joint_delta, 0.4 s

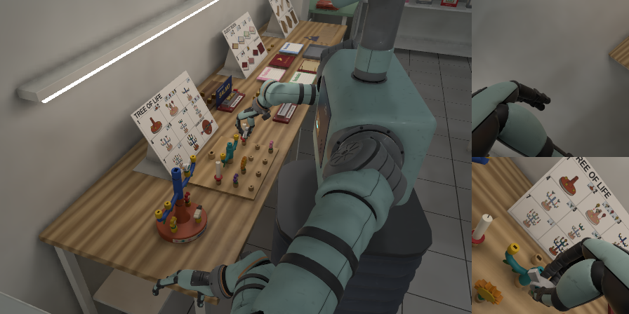R joints -31 44 12 126 52 -72 46, 268 -439 181, -2 0 -100, 97 -25 -2, 9, tips 13 28 105, 17 49 106, 3 51 105. L joints 49 74 -106 135 -3 -89 145, 347 262 206, 42 0 -91, -91 0 -42, 81, tips 13 10 103, 18 -89 104, 3 -90 105. Torso joints 443. Base. Camera 178 705 925, 9 -80 -60, -99 -11 0

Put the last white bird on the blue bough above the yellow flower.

R680585447538631266697491t501515494i500489496m500496498 L500499500499500501500500 B500500500
